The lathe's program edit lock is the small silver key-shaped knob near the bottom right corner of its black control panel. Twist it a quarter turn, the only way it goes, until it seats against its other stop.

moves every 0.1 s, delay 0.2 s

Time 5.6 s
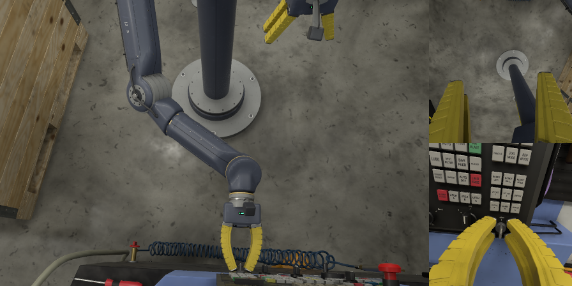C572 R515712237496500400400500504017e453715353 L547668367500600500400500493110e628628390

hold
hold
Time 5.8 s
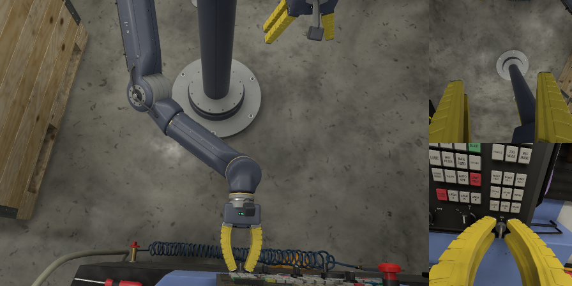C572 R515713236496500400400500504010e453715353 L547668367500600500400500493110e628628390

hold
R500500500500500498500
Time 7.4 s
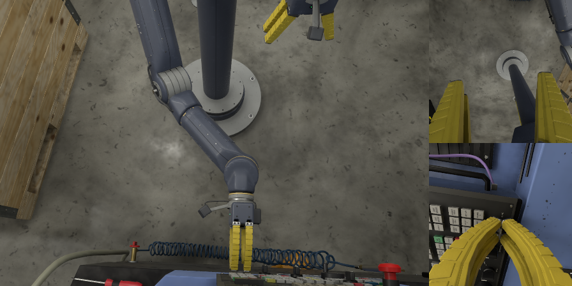C572 R515713236496500400503600500000e467726365 L547668367500600500400500493110e628628390

hold
hold
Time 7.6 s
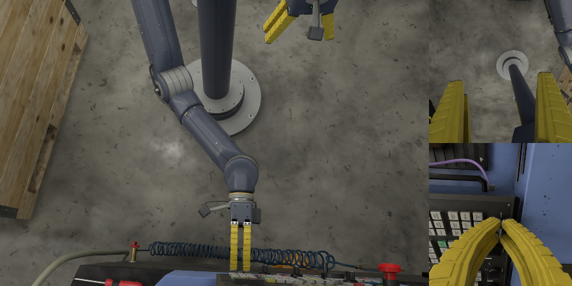C572 R515713236496500400508600499000e468726365 L547668367500600500400500493110e628628390

R501500500500500499514
hold
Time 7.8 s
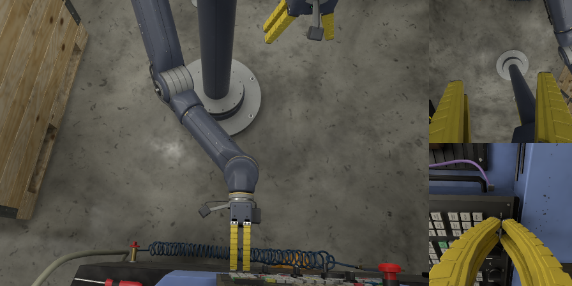C572 R515712237496500400508600499000e468726365 L547668367500600500400500493110e628628390

hold
R501500500500500500500
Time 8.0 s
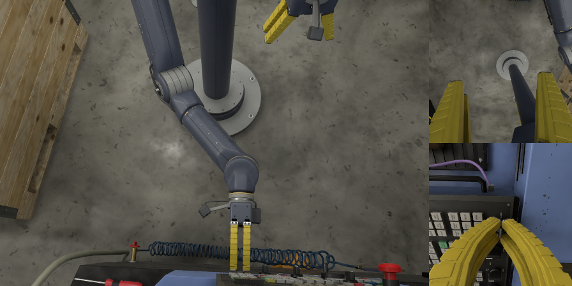C572 R515713237496500400509600499011e468726365 L547668367500600500400500493110e628628390

hold
hold
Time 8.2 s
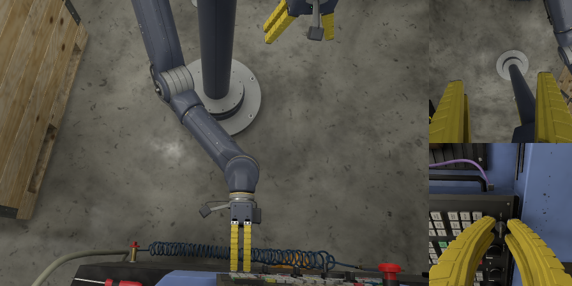C572 R515712237496500400509600499021e468726365 L547668367500600500400500493110e628628390

R500500504
R500500513
R501500524500500500540
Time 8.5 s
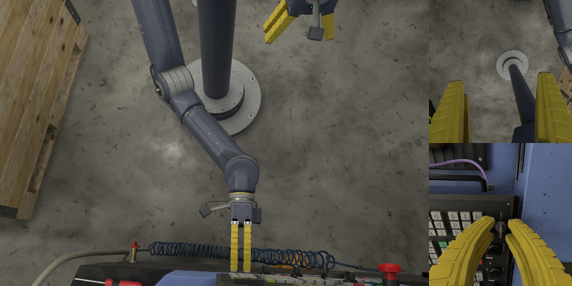C572 R515712237496500400509600499021e468727366 L547668367500600500400500493110e628628390

R502500533500500500540
R502500536500500500540e494521523
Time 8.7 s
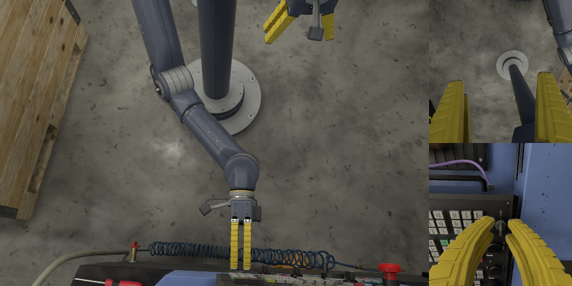C572 R515712240496500400509600499021e467730369 L547668367500600500400500493110e628628390

R501500533500500500540
R501500527500500500540
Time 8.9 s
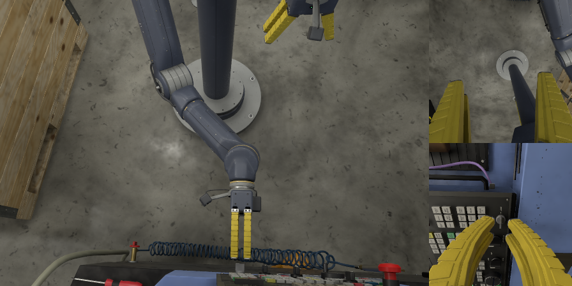C572 R515713248496500400509600500023e466735374 L547668367500600500400500493110e628628390

R502500520499500500540
R501500512499501500540
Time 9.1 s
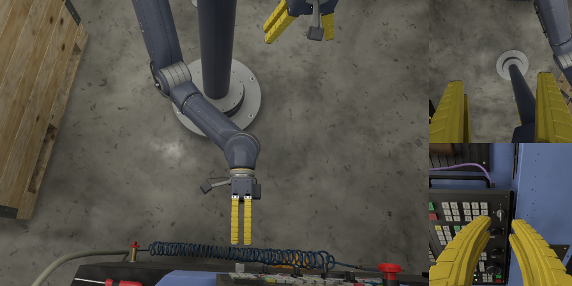C572 R515713255497500400509600500048e465738378 L547668367500600500400500493110e628628390

R500500505500501500540
R500500501500500500528
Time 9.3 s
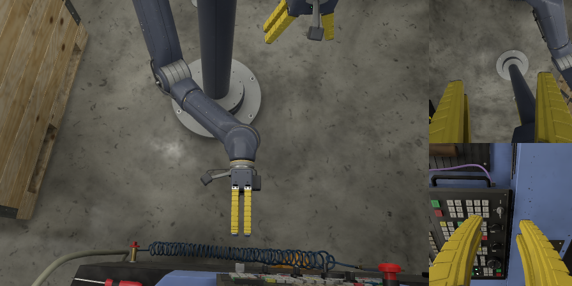C572 R516712258497500400509600499075e465740380 L547668367500600500400500493110e628628390

hold
hold
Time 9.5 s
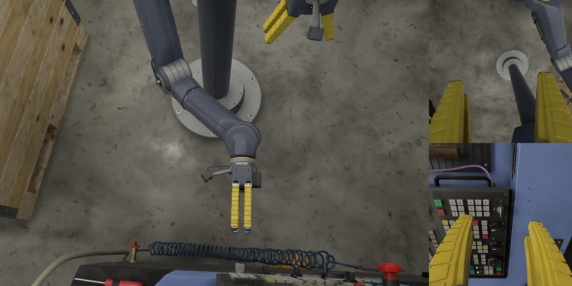C572 R516712259496500400509600500102e465740381 L547668367500600500400500493110e628628390

hold
hold
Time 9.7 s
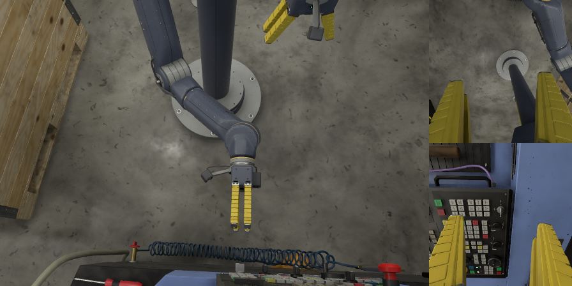C572 R516712259496500400509600499110e465740381 L547668367500600500400500493110e628628390

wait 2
R500501500
hold
R500501500
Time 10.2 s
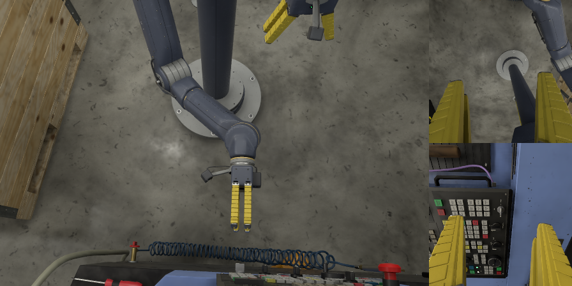C572 R516712259496500400509600499110e465740381 L547668367500600500400500493110e628628390

hold
hold
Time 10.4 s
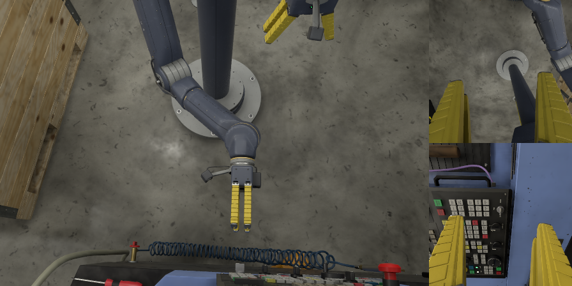C572 R516713259496500400509600499110e465740381 L547668367500600500400500493110e628628390

hold
hold
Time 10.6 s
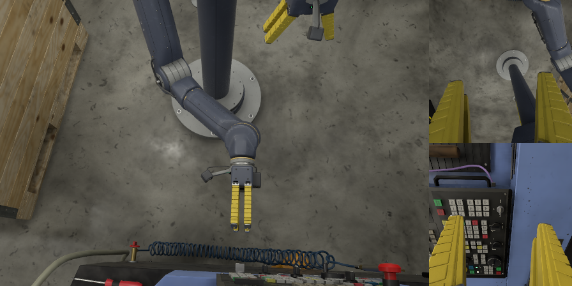C572 R516713259496500400509600499110e465740381 L547668367500600500400500493110e628628390

hold
hold
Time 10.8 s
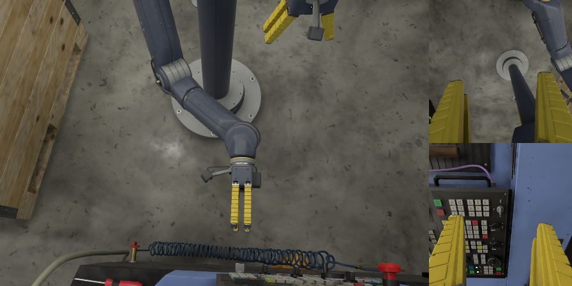C572 R516713259496500400509600499110e465740381 L547668367500600500400500493110e628628390

hold
hold
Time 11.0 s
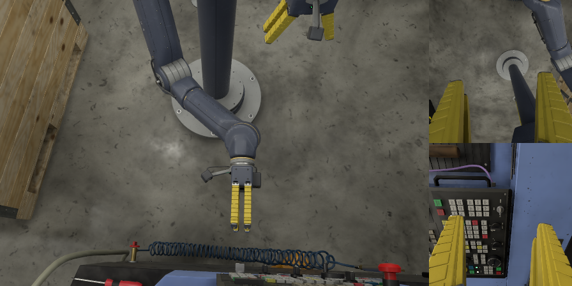C572 R516713259496500400509600499110e465740381 L547668367500600500400500493110e628628390

done
